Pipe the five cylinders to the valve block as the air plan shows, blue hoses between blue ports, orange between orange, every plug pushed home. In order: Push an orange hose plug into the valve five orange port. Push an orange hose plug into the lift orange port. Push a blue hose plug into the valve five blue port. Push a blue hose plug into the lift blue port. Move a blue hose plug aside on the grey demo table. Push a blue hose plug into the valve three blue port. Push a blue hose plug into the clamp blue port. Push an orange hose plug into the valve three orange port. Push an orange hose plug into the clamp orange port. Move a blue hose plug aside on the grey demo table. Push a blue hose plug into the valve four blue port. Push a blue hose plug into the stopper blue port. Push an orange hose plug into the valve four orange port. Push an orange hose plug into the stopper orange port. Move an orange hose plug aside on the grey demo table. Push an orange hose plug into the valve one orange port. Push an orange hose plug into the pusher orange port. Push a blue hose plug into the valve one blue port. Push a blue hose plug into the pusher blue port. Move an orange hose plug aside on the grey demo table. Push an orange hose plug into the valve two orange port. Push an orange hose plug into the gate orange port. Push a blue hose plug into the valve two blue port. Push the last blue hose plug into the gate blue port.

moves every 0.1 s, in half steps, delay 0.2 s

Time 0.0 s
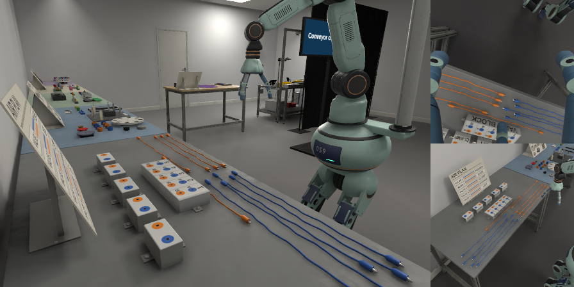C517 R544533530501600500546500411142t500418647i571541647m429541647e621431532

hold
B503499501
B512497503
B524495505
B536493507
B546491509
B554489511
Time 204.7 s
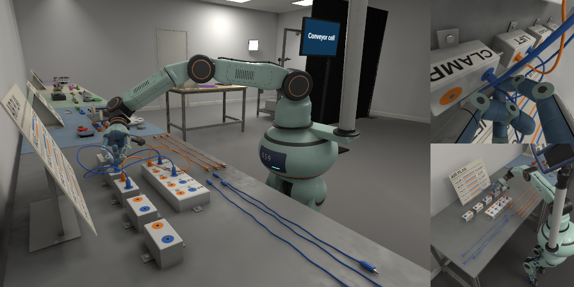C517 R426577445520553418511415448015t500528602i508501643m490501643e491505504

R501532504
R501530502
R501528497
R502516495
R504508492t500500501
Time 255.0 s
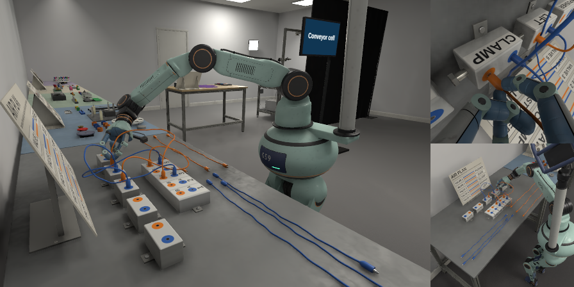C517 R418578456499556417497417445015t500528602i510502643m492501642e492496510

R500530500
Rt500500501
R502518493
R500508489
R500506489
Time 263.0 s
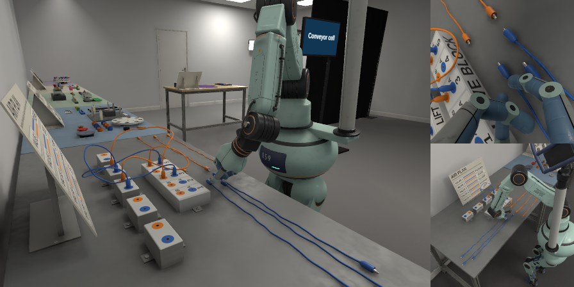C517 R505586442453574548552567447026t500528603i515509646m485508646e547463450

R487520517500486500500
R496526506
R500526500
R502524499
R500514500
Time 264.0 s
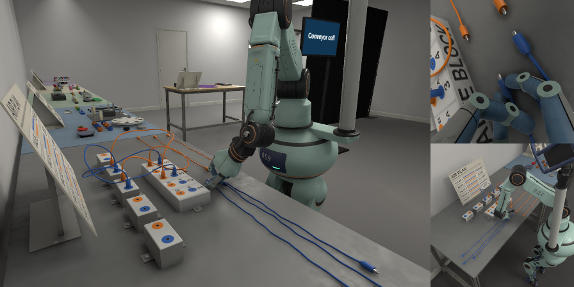C517 R501594447446574540559567456023t500528603i514505646m486505645e543465450

Ri502521502m496521503
hold
R501514502499500498500i496498500m505497500
Ri480488487m519489488
hold
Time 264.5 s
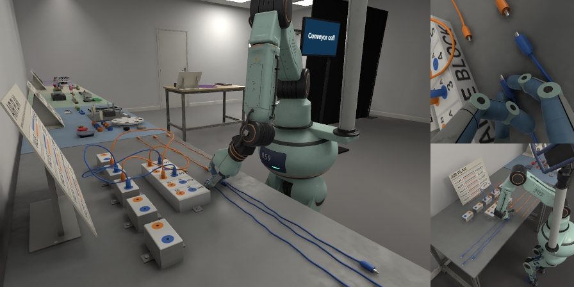C517 R500593447446574540559568456025t500529603i514509647m486508647e543465450

Ri483494490m516496491
Ri484499492m514499493
Rm514498493
Rm514497492
Rt500500499m515496492
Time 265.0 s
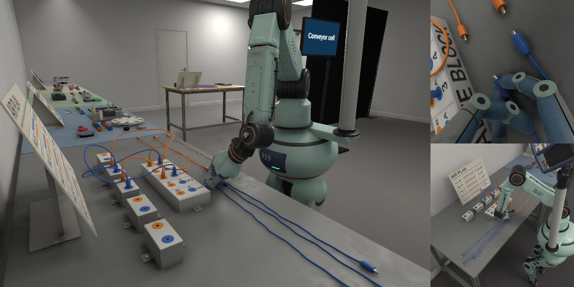C517 R500595447446574540560567456018t500528603i512499644m489500644e543466450

hold
hold
hold
Rt500500501i490502499m509502499
Ri479495487m519496488
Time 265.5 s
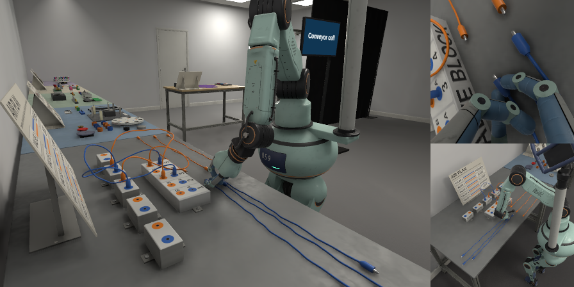C517 R500595447446574540560567456018t500528602i512500644m489499644e543466450

Ri479495486m520495487
hold
Ri480498488m519497488
Rt500500499i481500489m519498489
hold
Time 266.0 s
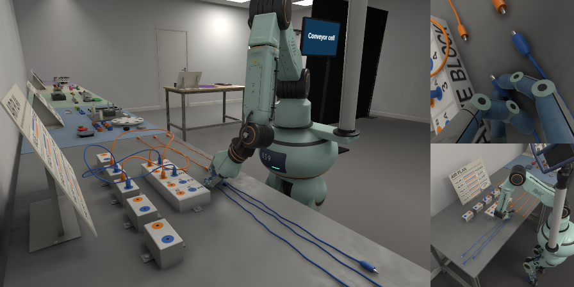C517 R500595447446574540560567456018t500528603i511496642m489498643e543466450

hold
hold
hold
Rt500500501i480498487m519497488
Ri479498487m520497487
hold
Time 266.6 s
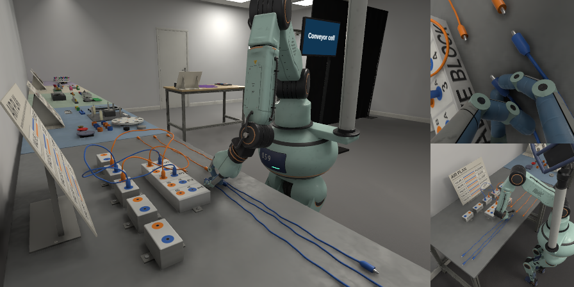C517 R500595447446574540560567456018t500528602i511497642m489498643e543466450

Ri480499488
hold
Rt500500499
hold
hold
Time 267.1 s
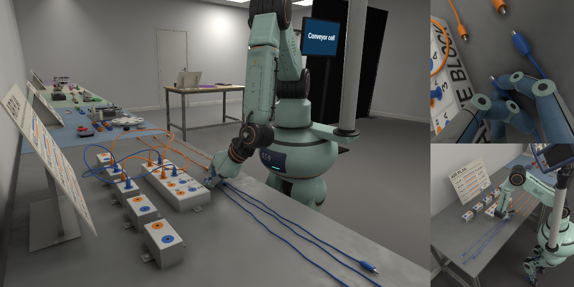C517 R500595447446574540560567456018t500528602i511496641m489498642e543466450

hold
R500472500
R496444506
R478440534500504500500
R459452562503508501500
R442472585503510501500
R435488596503512501500
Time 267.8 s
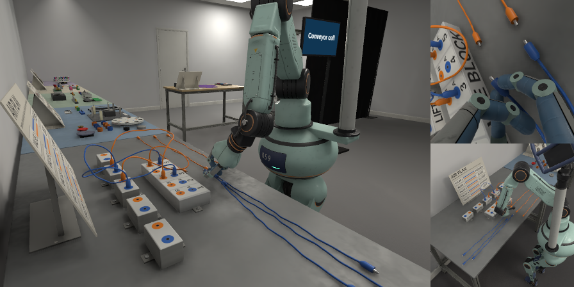C517 R499586450447574540559567455018t500528602i511496641m489498642e544459456

R433498601503512503500
R432498604503510503500
R432498604501510504500
R433498601501512504500
R433500601503512501500
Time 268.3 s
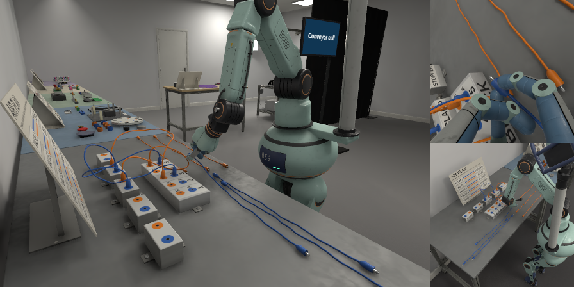C517 R482582477450573547554568451018t500528602i511496641m489498642e533454470

R431500602503510501500
R431498602503510503500
R431498602501512504500
R431500602501512504500
R432500599503510503500
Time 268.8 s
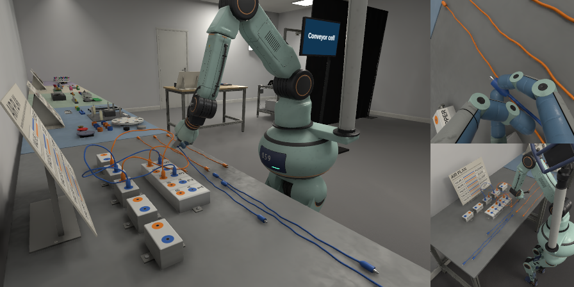C517 R464581505454572553547570446018t500528602i511496641m489498642e522455485

R436506594503510503500
R442516581501508502500
R456532561501506502500
R470544541503506501500
R481544524
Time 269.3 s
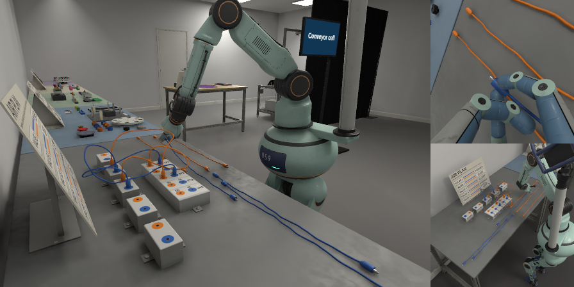C517 R448583532459570558541571443018t500528602i511496641m489498642e512461499

R490534514501500502500
R496518506
hold
hold
Ri501503499m501502498
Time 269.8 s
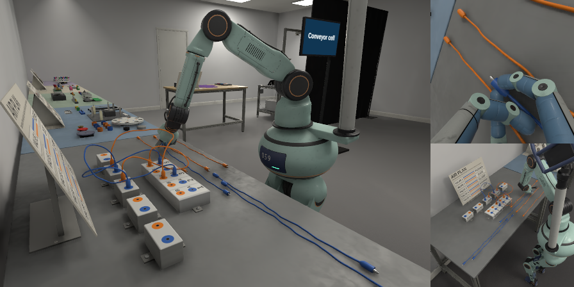C517 R443592539460569560539572442018t500528602i511496641m489498642e505469503

Ri510506499m490506499
hold
Ri510506499m489505499
Ri503506504m496505503
Ri497505505m503504505
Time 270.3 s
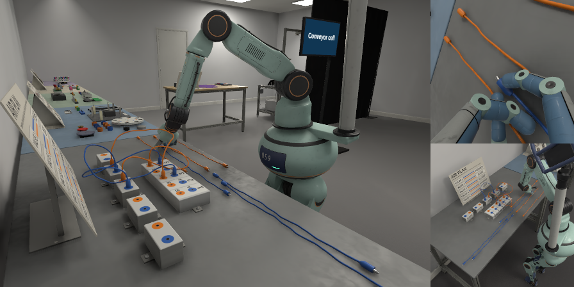C517 R443592539460569560539572442026t500528602i518500640m483502641e505469503

Rt500500501i493503504m507502504
Ri495502503m506501503
hold
Ri498501501m502501501
hold
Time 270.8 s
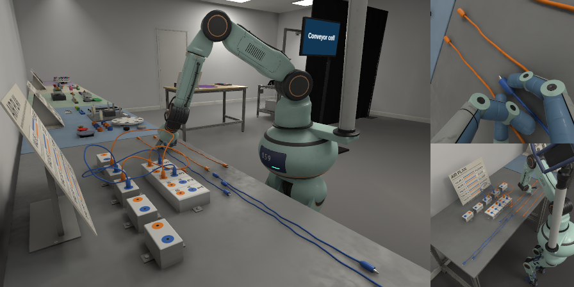C517 R443592539460569560539572442027t500529602i517507645m483508646e505469502

Ri499501500
R500496500
R500470500
R500436500
R500410500
R500396500
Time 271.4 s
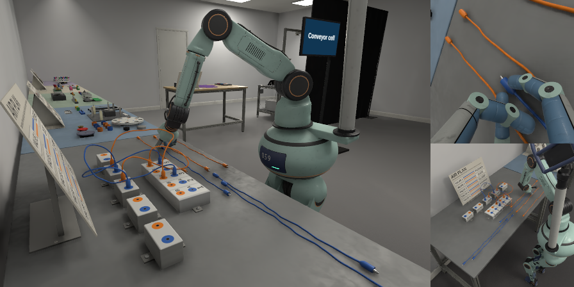C517 R443589539460569560539572442026t500529603i515509646m485509647e506467503

R500392500
R498396501
R498410501
R498422501
R500436500
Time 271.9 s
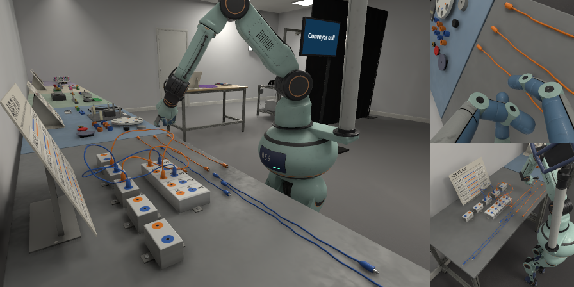C517 R443563539460570560539572442026t500529603i515509646m485509647e521450504

R500450500
R498474501
R497490499
hold
hold
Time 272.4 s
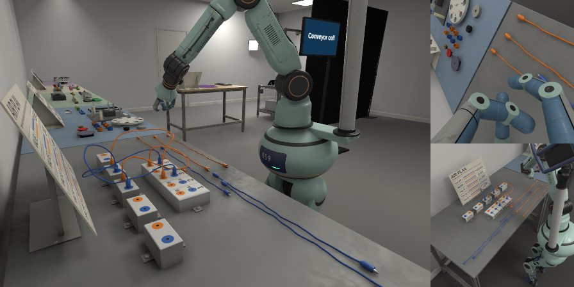C517 R443547539460570560539572442026t500529603i515509646m485509647e530443506

hold
B498496500
B493490500
B488482500
B484476500
B482471500
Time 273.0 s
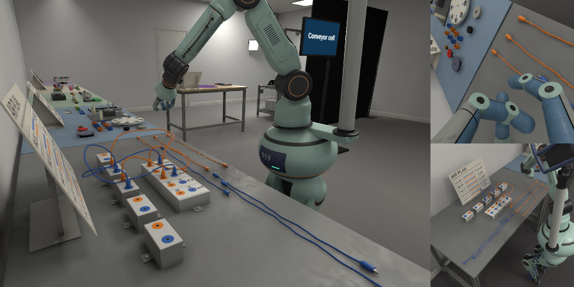C517 R443547540460569560539572442026t500528603i515509646m485509647e530443508

B480468500
B479467500
B479468500
B481470499
B484475499
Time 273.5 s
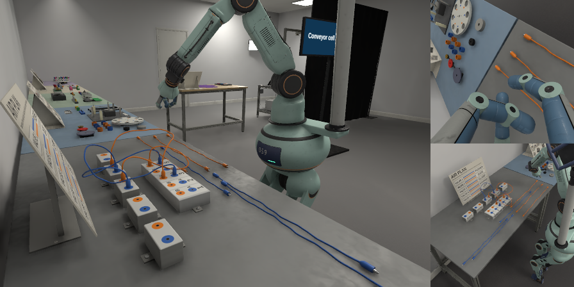C517 R443547559460570560539572442026t500529603i515509646m485509647e530443526

B487480500
R501500497 B491487500
B496494500
hold
hold
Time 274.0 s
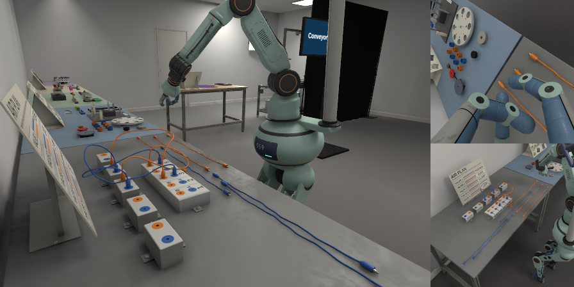C517 R443547575460570560539572442026t500529603i515509646m485509647e530443541

hold
hold
R518498468499492498500
R538496429497488497500
R549494407481506505500
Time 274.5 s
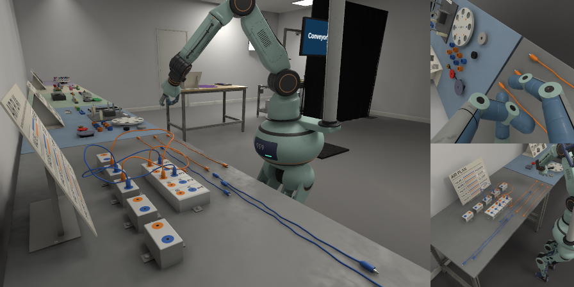C517 R443547575460570560539572442026t500529603i515509646m485509647e530443542

R555494399464528511500
R555494395452542515500
R554494393446552516500
R555494395443556512500
R555494395443558508500
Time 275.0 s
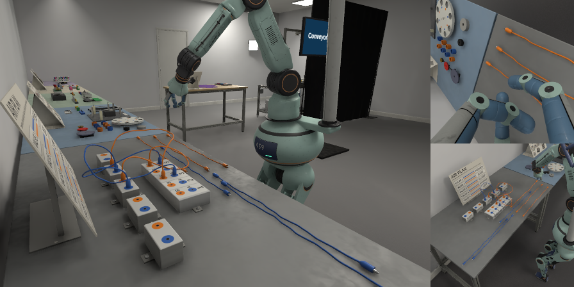C517 R455546550461578548524559423026t500528603i515509646m485509647e541437536

R554494393444560504500
R553494395444560499500
R553494395445562495500
R553494395447562490500
R554494393450564484500
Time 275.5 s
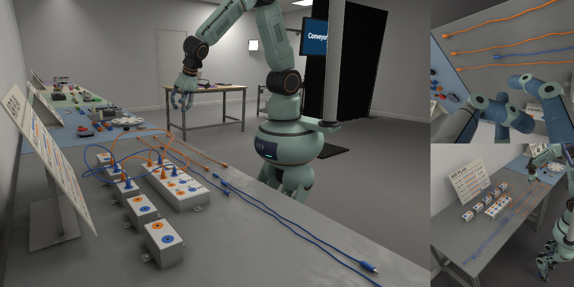C517 R470545520473594522472515405026t500529603i515509646m485509647e550433535

R554494393450564480500
R554496393452564475500
R553496393457564471500
R553496393460564466500
R553498393463564463500
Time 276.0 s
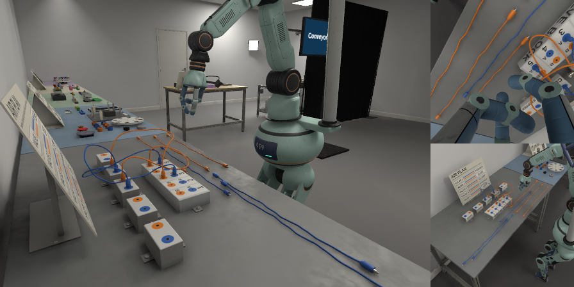C517 R485544490489599490423486438026t500529603i515509646m485509647e553432534

R553506393467562457500
R551518396469562452500
R547536402476562447500
R542554412484562444500
R533574428491562441500
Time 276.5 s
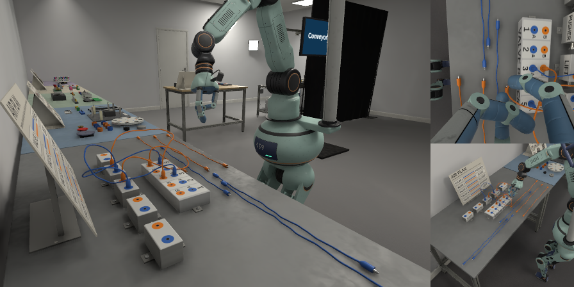C517 R500545461509592461400507495026t500528603i515509646m485509647e549435528

R525586446498564441500
R517594464502564442500
R511596477506562447500
R507592485507554455500
R506584487506544464500
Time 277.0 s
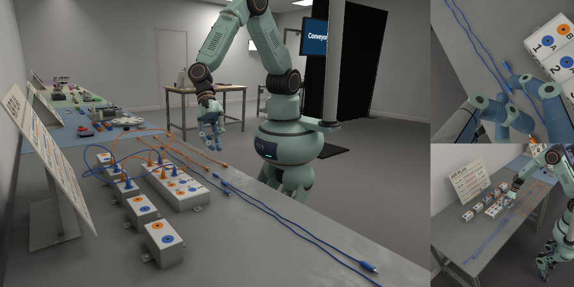C517 R509564442526579445430555546026t500529603i515509646m485509647e535448514

R504568488504524477500
R503550490505506490500
R502528495
R501510497
hold
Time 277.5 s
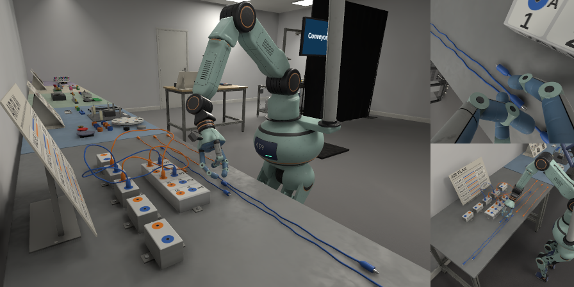C517 R511584438531574441466567566026t500529603i515509646m485509647e524463505

hold
R509506484500488500500
R518510468500476500500
R522512460500470500500
R520514463500472500500
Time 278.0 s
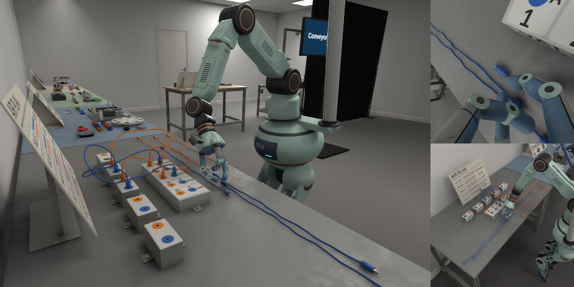C517 R512586437533574442463567565026t500529603i515509646m485509647e524465504

R513520476500482500500
R504526492
R500526500
R500524500
R500516500
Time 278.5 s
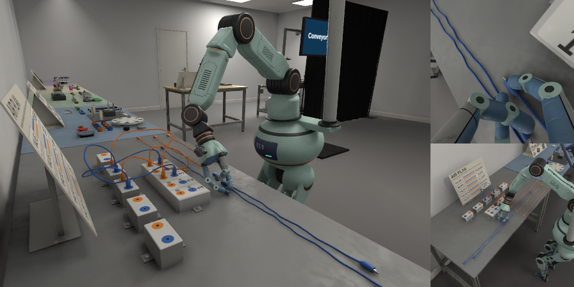C517 R516591430544575450451567556026t500528603i515509646m485509647e523473497

Rm499503501
Ri501506503m498508502
Ri502509504m497512503
Ri491501501m510502499
Ri479491487m521493488
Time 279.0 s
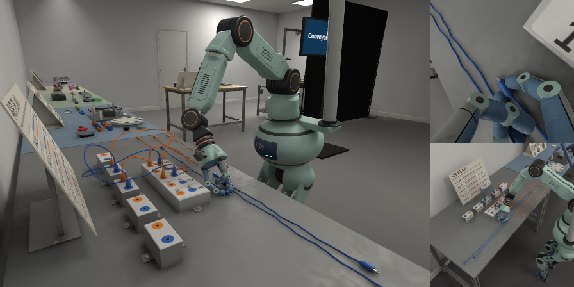C517 R516594430544574449451567556023t500529603i514505645m486505645e522475496

Rm520493488
Ri482496488m517496490
Ri483500491m516499492
Ri484501492
hold
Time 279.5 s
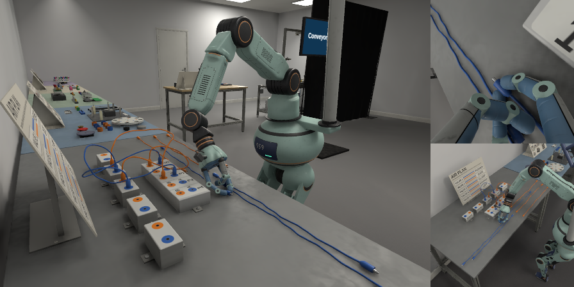C517 R516595430544574449452567556018t500529603i511500644m489501644e522475496

hold
hold
hold
Rt500500499i481495488m519494487
Ri480494487m520493487
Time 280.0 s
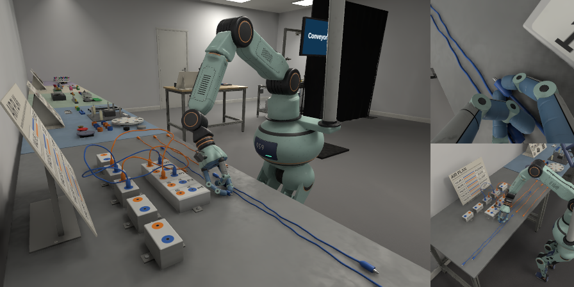C517 R516594430544574449451567557018t500528603i511501644m489502644e522475496

hold
Ri480497489m519497489
Rt500500501m518498490
Ri480499489
hold
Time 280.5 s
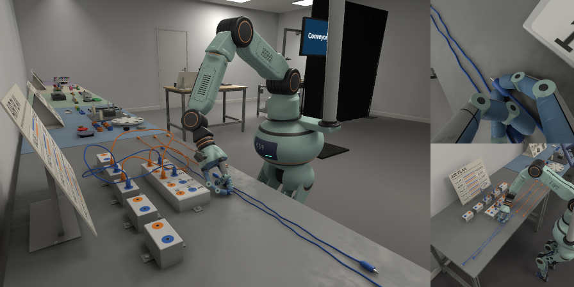C517 R516594430544574449451567557018t500529602i512498643m490498642e522475496

hold
hold
Rt500500499i486501496m514500495
Ri479497487m520496486
hold
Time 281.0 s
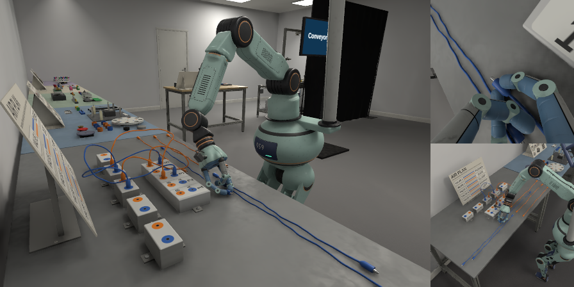C517 R516594430544574449451567556018t500529603i512498643m490498642e522475496

hold
Rt500500501m519498489
hold
Rm518500490
hold
